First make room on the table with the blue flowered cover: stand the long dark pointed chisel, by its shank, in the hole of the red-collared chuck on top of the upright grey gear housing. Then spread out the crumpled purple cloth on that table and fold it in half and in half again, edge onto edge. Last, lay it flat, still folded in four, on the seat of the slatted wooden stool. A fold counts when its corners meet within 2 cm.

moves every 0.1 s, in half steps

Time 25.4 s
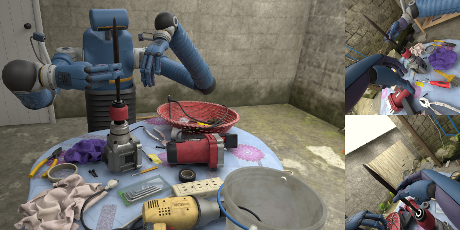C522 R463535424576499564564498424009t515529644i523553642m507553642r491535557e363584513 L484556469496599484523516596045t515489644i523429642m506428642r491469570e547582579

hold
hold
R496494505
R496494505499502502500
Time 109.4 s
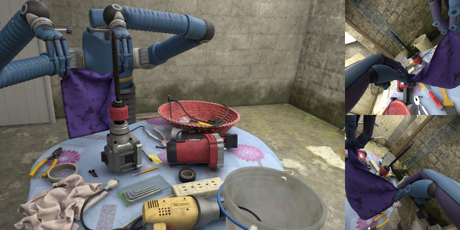C522 R416545449522594473560465428000t514533644i523546643m506545643r491536558e298574518 L458545474514594469463534586000t514465643i524454643m505454643r491464557e540517587

R504488506502502501500 L501502503498502506500
R507476511504504501500 L499508502498506512500
R512458515505506504500e524468492 L498518499496510522500
R515446518506510506500e531454490 L497528497495514530500
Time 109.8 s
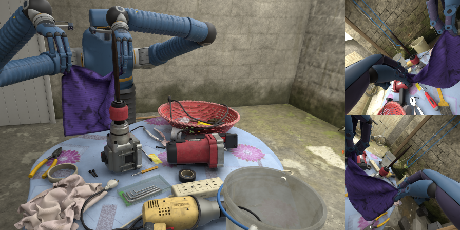C522 R417543450521594475559467426000t514533644i523546643m506545643r491536558e300570517 L457547474507594468463533587000t514465643i524454643m505454643r491464557e544521588

R517440523508510507500 L495534496495516537500
R520446526508510507500 L489542494495518537500
R521452525507510505500 L484546490495518537500e537578505
R522460527505508504500 L483548489495518538500e532578505
